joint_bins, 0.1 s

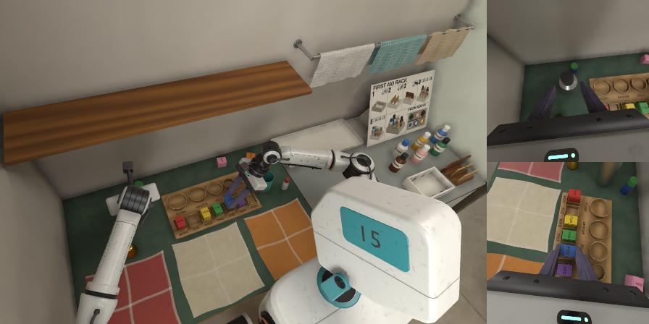R joints 92 23 -88 85 -74 67 -29, 508 36 831, 2 50 -87, 100 -3 0, 37. L joints 116 64 -98 100 -97 74 38, 584 350 953, 57 0 -82, 0 -100 0, 61. Torso joints 206. Base. Camera 39 354 1792, 50 -37 -79, -47 -88 12

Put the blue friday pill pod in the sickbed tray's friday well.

128 128 128 129 128 128 128 63 128 128 128 128 128 128 128 122 128 128 128 128
